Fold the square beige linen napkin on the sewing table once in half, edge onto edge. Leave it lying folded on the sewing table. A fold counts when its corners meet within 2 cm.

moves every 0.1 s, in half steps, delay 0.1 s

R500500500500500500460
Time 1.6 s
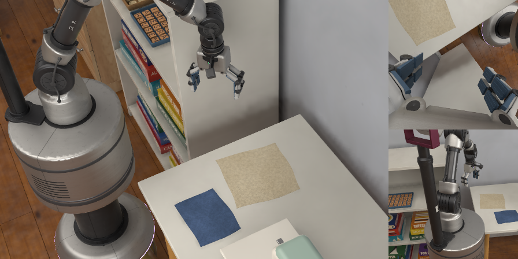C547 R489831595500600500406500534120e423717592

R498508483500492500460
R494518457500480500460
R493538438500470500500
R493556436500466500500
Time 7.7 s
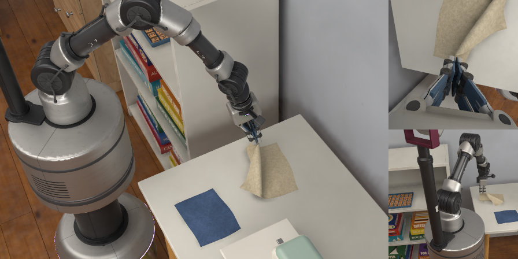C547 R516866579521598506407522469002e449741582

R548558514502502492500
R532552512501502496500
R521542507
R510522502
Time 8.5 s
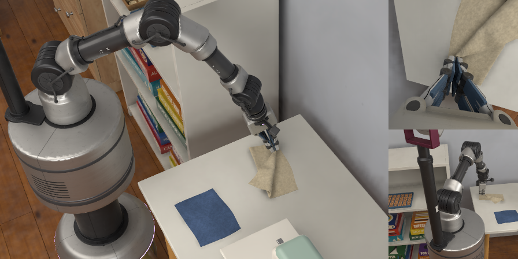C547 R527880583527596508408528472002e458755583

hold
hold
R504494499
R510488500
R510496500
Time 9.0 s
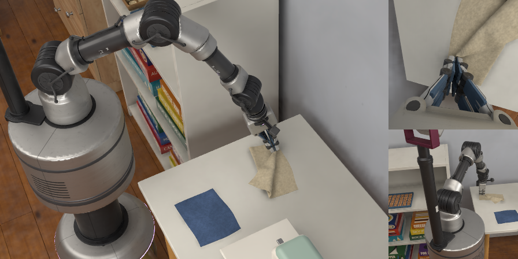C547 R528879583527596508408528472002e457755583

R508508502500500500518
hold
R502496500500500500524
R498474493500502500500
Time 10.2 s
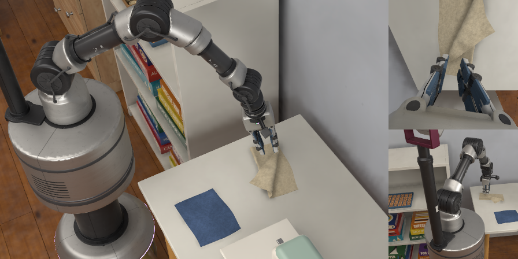C547 R523869572519598503402519502028e453748579

R474502454501538513500
R474506454501538511500
R474510454501536511500
R475514459501536511500
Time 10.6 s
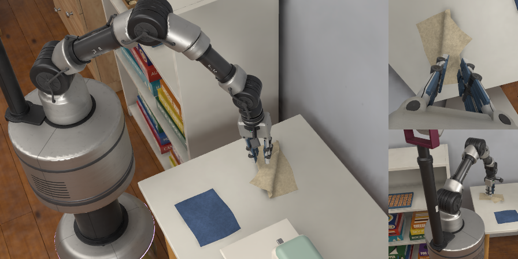C547 R517869561511599500406510532028e452748573

R475520459503536511500
R477526461503538511500
R480532466501536511500
R485540478500526508500
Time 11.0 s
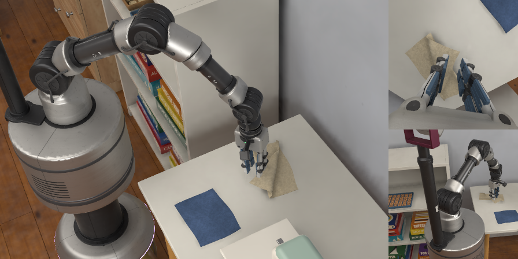C547 R513872554504600500415503553028e453751569

R492542484501514504500
R496528493
hold
hold
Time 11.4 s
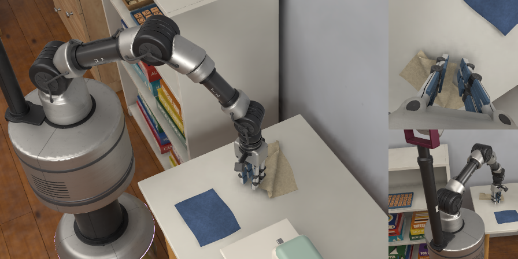C547 R510880550500600501423499564028e455757566

R500500500
R500502500
R499506504498502501500
R500510508
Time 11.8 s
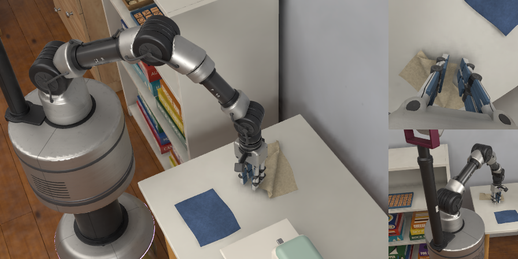C547 R510880550500600501423500563028e455757567

R500510508
R500508502500500500491
R502508499
R505506495500500500483
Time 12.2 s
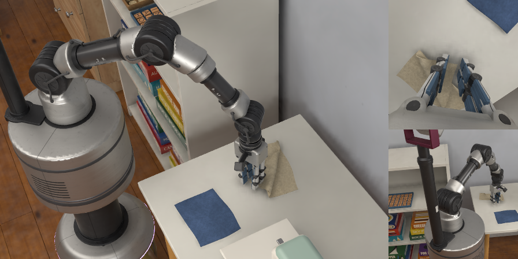C547 R510881551500600500423500564026e456758567

R505506495
R506506493500500502493
R506506493500500502495
R506506493
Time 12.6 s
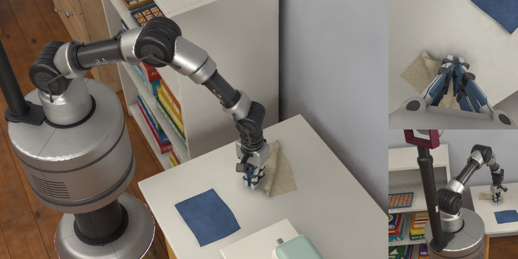C547 R512882550500600499423501564003e457760567

R503506495
hold
hold
hold
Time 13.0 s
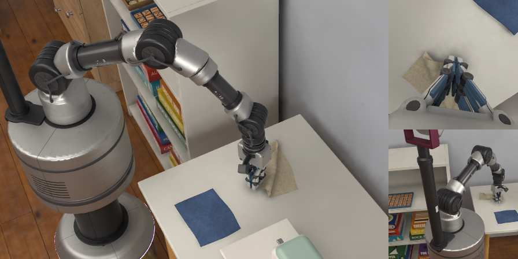C547 R513882549500600499423501564002e457760566

R507484498503486497500
R515464498504474493500
R524452496503468488500
R527456498501466486500
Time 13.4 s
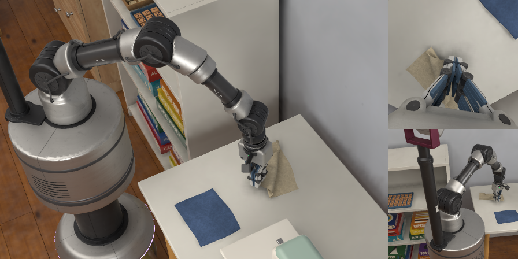C547 R516876549505600502415503552002e455757566

R530464497500466484500
R532470496500468482500
R534478494500468482500
R537486493498468481500
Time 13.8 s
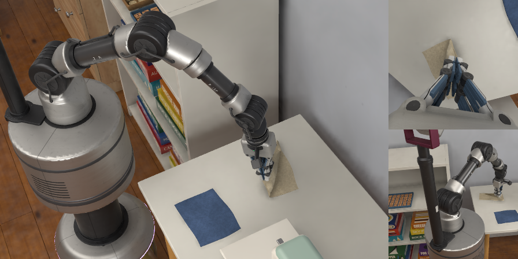C547 R522870548516599504406514531002e453753565

R537498491497468479500
R535504490497470479500
R534514488495470480500
R536522486495468480500
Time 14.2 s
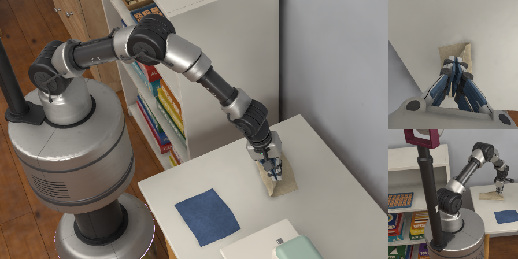C547 R530870546529595507405528509002e453755563

R534532488492466484500
R532538487491468487500
R527538492490470491500
R520534495491476496500
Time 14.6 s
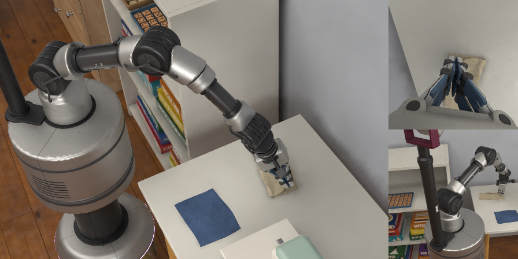C547 R536877544536593509408537486002e456763560

R509520496494486499500
R502508499498494500500
R500500500
hold
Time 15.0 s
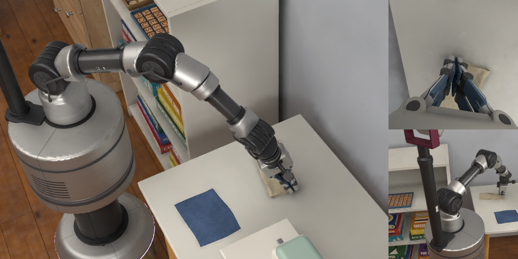C547 R537880543536593509410537478002e457766560

R500498500500500500514
R500498500
R500492500500500500525
R506474501
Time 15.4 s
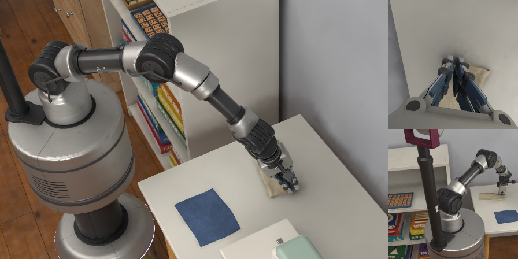C547 R537880543536593509410537478012e457766560

R508450502500500500540
R492426500499500504540
R468414496498500510537
R440420491496500517500
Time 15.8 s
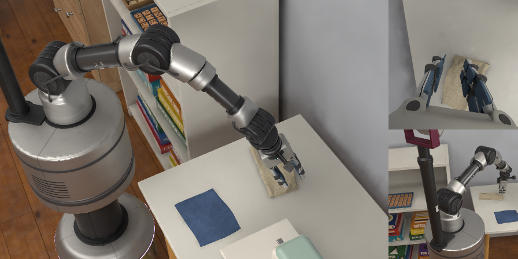C547 R537868543534594509409535478047e455760561

R420434489494500523500
R406450487494500525500
R401460486494502525500
R392474486494500525500
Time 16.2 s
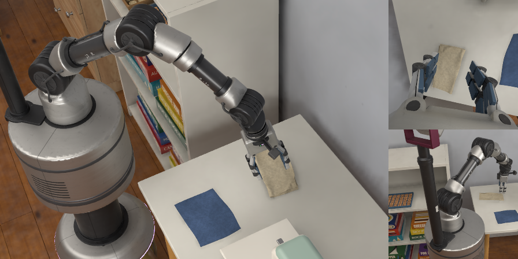C547 R518854541518598504404519477070e445742563

R392484486496500526500
R402492488496500524500
R420496489495500521500
R450500494497500514500
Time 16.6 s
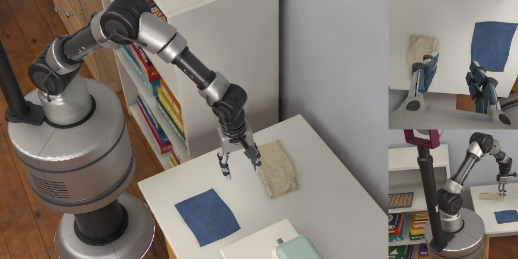C547 R498852538503600500403503477070e439735563

hold
hold
hold
hold
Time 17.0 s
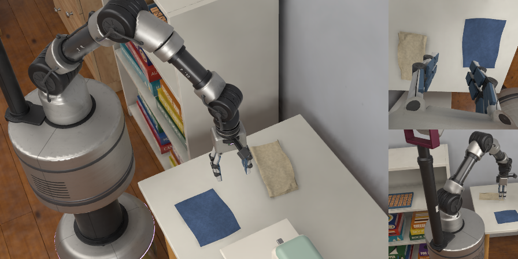C547 R496852537501600500403501477070e438734563

hold
hold
hold
hold
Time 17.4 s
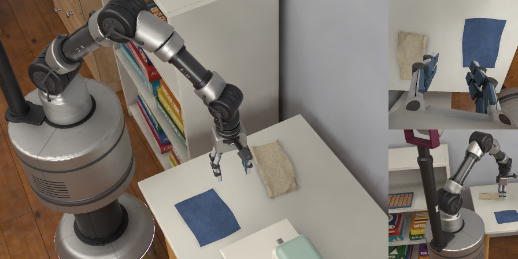C547 R496852537501600500403501477070e438735563

hold
hold
hold
hold
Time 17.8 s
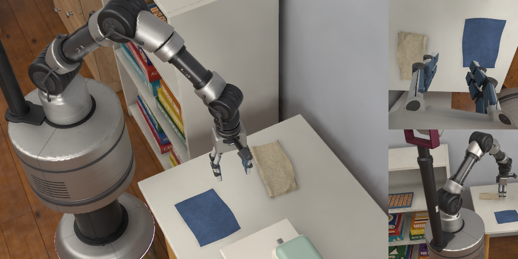C547 R496852538501600500403501477070e438735563

done
